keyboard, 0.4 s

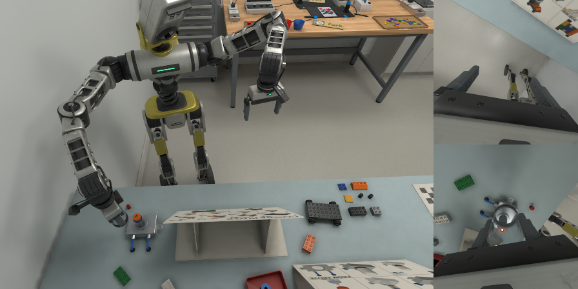R -355 798 336, 0 100 0, -65 0 76, 55. L 159 614 648, 0 100 0, -96 0 -28, 110. Base. Camera 958, -1 77 63, 100 1 0

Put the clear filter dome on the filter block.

R> d35 r16 w11 q43 x13
